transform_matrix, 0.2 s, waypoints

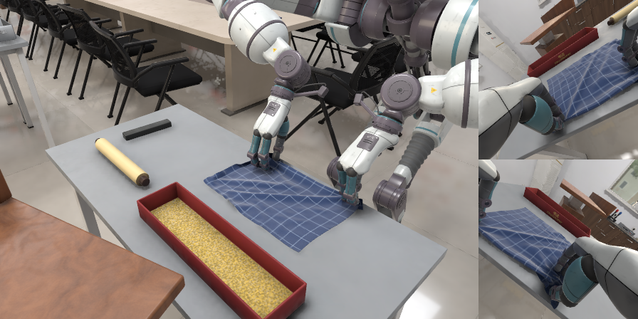R 680 -22 801, 2 0 -100, 99 14 2, 36, tips 21 31 153, 30 88 154, 6 86 155. L 659 224 808, 0 0 -100, -100 -7 0, 0, tips 19 -49 154, 29 -63 155, 5 -60 154. Base. Camera 1303 581 1363, -54 -64 -55, -76 65 -2
right matrix: -0.144 0.989 0.017 0.680 0.990 0.144 -0.001 -0.022 -0.004 0.017 -1.000 0.801; gripper: 0.036; thumb: 0.021 0.031 0.153; index: 0.030 0.088 0.154; middle: 0.006 0.086 0.155
left matrix: 0.065 -0.998 -0.001 0.659 -0.998 -0.065 -0.004 0.224 0.004 0.001 -1.000 0.808; gripper: 0.000; thumb: 0.019 -0.049 0.154; index: 0.029 -0.063 0.155; middle: 0.005 -0.060 0.154
base: 0.000 0.000 0.000

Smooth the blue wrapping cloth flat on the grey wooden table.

right matrix: -0.131 0.991 0.010 0.680 0.991 0.131 -0.004 -0.022 -0.005 0.009 -1.000 0.810; gripper: 0.038; thumb: 0.021 0.028 0.153; index: 0.030 0.087 0.155; middle: 0.006 0.087 0.155
left matrix: 0.061 -0.998 -0.002 0.659 -0.998 -0.060 -0.003 0.225 0.003 0.002 -1.000 0.808; thumb: 0.025 -0.081 0.141; index: 0.028 -0.042 0.145; middle: 0.007 -0.052 0.150
